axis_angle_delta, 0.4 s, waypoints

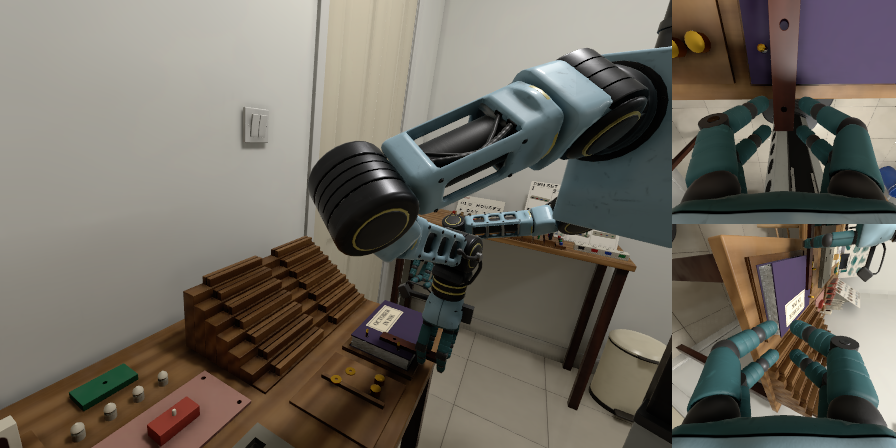R 407 32 90, -25 85 -47, -13 45 88, 12, tips 18 -14 131, 19 14 131, -19 14 131, -19 -14 131. L 213 197 48, 0 0 -100, 41 -91 0, 30, tips 18 23 131, 19 -23 131, -19 -23 131, -19 23 131. Base. Camera -101 684 454, 78 -56 -28, -56 -83 8

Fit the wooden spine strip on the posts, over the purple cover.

right position: 0.0 0.0 0.0; gripper: 1.2; thumb: 0.0 0.0 0.0; index: 0.0 0.0 0.0; middle: 0.0 0.0 0.0; ring: 0.0 0.0 0.0
left position: 0.9 0.5 0.0; gripper: 3.0; thumb: 0.0 0.0 0.0; index: 0.0 0.0 0.0; middle: 0.0 0.0 0.0; ring: 0.0 0.0 0.0
base: 0.0 0.0 0.0
